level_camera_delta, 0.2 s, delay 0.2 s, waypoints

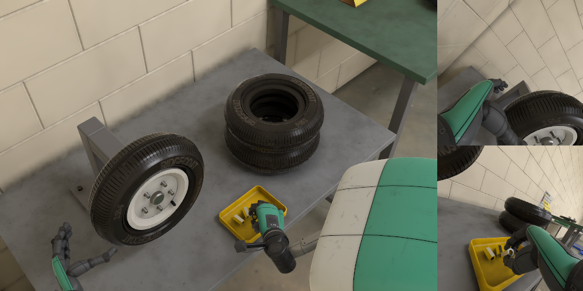R 59 1161 772, -28 82 50, 10 -50 86, 10, tips 14 34 124, 24 59 125, 6 60 125, -10 43 56, -22 42 51. L -329 934 576, 48 1 88, 88 -1 -48, 96, tips 15 21 118, 21 -115 119, 4 -115 120, -13 -116 117, -28 -113 96. Base. Camera 1208, -3 74 67, 100 4 0

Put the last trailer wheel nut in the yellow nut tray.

R495519505499500499503t500498500i500502500m500501500r500500500l500500500 L500500500500501501500t500499500i500500500m500501500r500500500l500501500 B500500500
